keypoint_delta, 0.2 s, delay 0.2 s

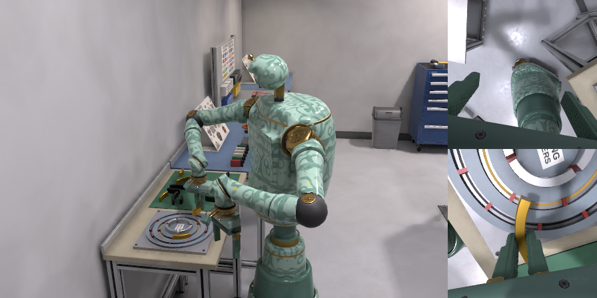R -128 877 1632, 0 100 0, -95 0 32, 12. L -14 781 1178, 0 100 0, -52 0 86, 110. Base. Camera 1804, -1 35 94, 100 3 0

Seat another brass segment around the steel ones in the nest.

R495499411488500504510500494 L500500500500500500500500500
